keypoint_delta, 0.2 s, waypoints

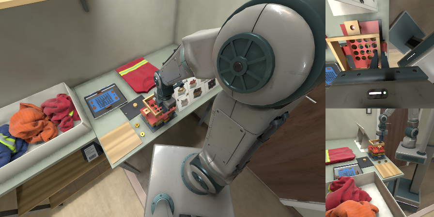R 10 546 344, 0 100 0, 62 0 -79, 7. Base. Head 6 57. Camera 702, 0 84 54, 100 0 0

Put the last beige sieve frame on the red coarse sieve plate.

R500502500504500496496500506 B500500500
